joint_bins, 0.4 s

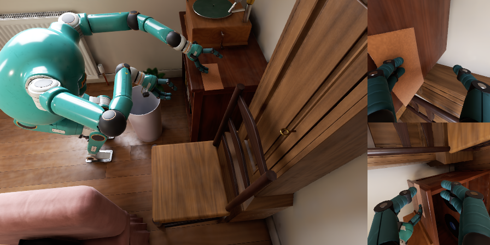R joints 121 66 -80 132 31 -98 -76, 609 -149 762, 86 -15 -49, -48 10 -87, 48, tips 0 -33 145, 12 33 147, -12 32 147. L joints 121 40 -67 68 -140 54 53, 837 8 788, 83 -20 -52, 50 -14 86, 100, tips 0 59 146, 12 -58 147, -12 -58 147. Torso joints 193. Camera 601 -812 1502, 6 55 -84, 100 -10 0

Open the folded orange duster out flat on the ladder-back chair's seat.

128 128 128 128 128 128 128 97 128 128 128 128 128 128 128 128 128 129 131 130 165 125 172 156 213 128 128 128 128 128 128 128 128 128 128
